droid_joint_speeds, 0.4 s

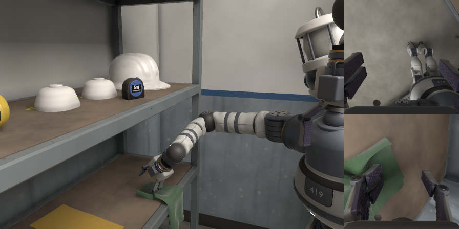R joints 97 65 88 106 -139 -96 21, 455 -462 793, 27 -64 -72, 27 -66 70, 72. L joints 169 38 66 85 -44 -111 46, 339 221 1134, 0 0 -100, 0 -100 0, 120. Torso joints 406. Camera 749 501 1309, -38 -90 -23, -92 39 0

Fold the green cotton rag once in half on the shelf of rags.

[0.00, 0.07, -0.05, 0.44, 0.02, -0.24, 0.28, 0.40, 0.00, 0.00, 0.00, 0.00, 0.00, 0.00, 0.00, 0.00, 0.000]
